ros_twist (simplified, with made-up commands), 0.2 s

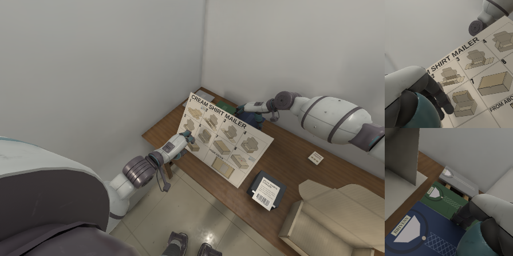R 720 -91 77, 0 0 -100, 39 92 0, 119, tips 22 -21 148, 30 130 153, 6 129 155. L 419 160 147, 55 -18 -82, -78 26 -57, 37, tips 21 -29 153, 30 -87 154, 6 -87 155. Base. Camera 102 24 756, 56 20 -81, 33 -94 0

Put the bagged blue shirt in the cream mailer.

right_twist: {linear: {x: -0.002, y: -0.004, z: 0.218}, angular: {x: 0.00, y: 0.00, z: 0.00}}
right_gripper: {position: 0.115}
right_thumb: {thumb_x: -0.007, thumb_y: -0.006, thumb_z: -0.002}
right_index: {index_x: 0.000, index_y: 0.000, index_z: 0.000}
right_middle: {middle_x: 0.005, middle_y: 0.000, middle_z: 0.000}
left_twist: {linear: {x: 0.000, y: 0.000, z: 0.000}, angular: {x: 0.00, y: 0.00, z: 0.00}}
left_gripper: {position: 0.037}
left_thumb: {thumb_x: 0.000, thumb_y: 0.000, thumb_z: 0.000}
left_index: {index_x: 0.000, index_y: 0.000, index_z: 0.000}
left_middle: {middle_x: 0.000, middle_y: 0.000, middle_z: 0.000}
cmd_vel: {linear: {x: 0.000, y: 0.000}, angular: {z: 0.00}}
